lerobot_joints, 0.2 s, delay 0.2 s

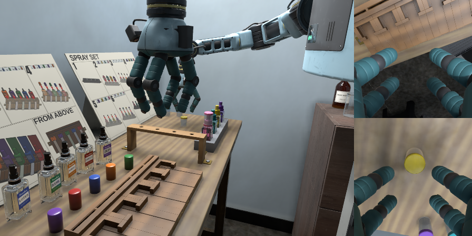R joints 49 73 -63 102 -103 81 -158, 437 -380 70, -1 0 -100, 100 9 -1, 38, tips 19 -27 131, 19 27 131, -19 27 131, -19 -27 131. L joints 84 56 -80 117 -90 97 -64, 421 195 207, 0 0 -100, -57 -82 0, 32, tips 19 24 131, 19 -24 131, -19 -24 131, -19 24 131. Torso joints 696. Base. Camera 349 613 301, 11 -96 -27, -99 -13 4
{"right_j1.pos": 49.2, "right_j2.pos": 73.2, "right_j3.pos": -62.6, "right_j4.pos": 102.1, "right_j5.pos": -103.4, "right_j6.pos": 80.9, "right_j7.pos": -157.7, "right_grip.pos": 34, "right_thumb_x.pos": 18.6, "right_thumb_y.pos": -27.0, "right_thumb_z.pos": 131.0, "right_index_x.pos": 18.6, "right_index_y.pos": 27.3, "right_index_z.pos": 130.9, "right_middle_x.pos": -18.6, "right_middle_y.pos": 27.0, "right_middle_z.pos": 130.9, "right_ring_x.pos": -18.6, "right_ring_y.pos": -26.9, "right_ring_z.pos": 131.2, "left_j1.pos": 84.5, "left_j2.pos": 55.7, "left_j3.pos": -79.5, "left_j4.pos": 117.1, "left_j5.pos": -90.2, "left_j6.pos": 96.5, "left_j7.pos": -63.9, "left_grip.pos": 29, "left_thumb_x.pos": 18.6, "left_thumb_y.pos": 24.4, "left_thumb_z.pos": 131.2, "left_index_x.pos": 18.6, "left_index_y.pos": -24.1, "left_index_z.pos": 130.9, "left_middle_x.pos": -18.6, "left_middle_y.pos": -23.8, "left_middle_z.pos": 130.9, "left_ring_x.pos": -18.6, "left_ring_y.pos": 24.1, "left_ring_z.pos": 131.0, "t1.pos": 696.2, "forward.pos": 0.0, "left.pos": 0.0, "turn_left.pos": 0.0}

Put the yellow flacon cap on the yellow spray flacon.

{"right_j1.pos": 48.6, "right_j2.pos": 72.5, "right_j3.pos": -63.0, "right_j4.pos": 101.2, "right_j5.pos": -104.1, "right_j6.pos": 79.8, "right_j7.pos": -157.8, "right_grip.pos": 34, "right_thumb_x.pos": 18.5, "right_thumb_y.pos": -26.6, "right_thumb_z.pos": 130.6, "right_index_x.pos": 18.6, "right_index_y.pos": 26.8, "right_index_z.pos": 130.9, "right_middle_x.pos": -18.6, "right_middle_y.pos": 27.3, "right_middle_z.pos": 130.6, "right_ring_x.pos": -18.6, "right_ring_y.pos": -27.3, "right_ring_z.pos": 130.8, "left_j1.pos": 84.5, "left_j2.pos": 55.7, "left_j3.pos": -79.5, "left_j4.pos": 117.2, "left_j5.pos": -90.2, "left_j6.pos": 96.6, "left_j7.pos": -63.9, "left_grip.pos": 29, "left_thumb_x.pos": 18.7, "left_thumb_y.pos": 24.3, "left_thumb_z.pos": 131.2, "left_index_x.pos": 18.6, "left_index_y.pos": -23.9, "left_index_z.pos": 130.9, "left_middle_x.pos": -18.6, "left_middle_y.pos": -23.4, "left_middle_z.pos": 131.4, "left_ring_x.pos": -18.6, "left_ring_y.pos": 23.6, "left_ring_z.pos": 131.2, "t1.pos": 696.2, "forward.pos": -0.1, "left.pos": 0.0, "turn_left.pos": 0.0}
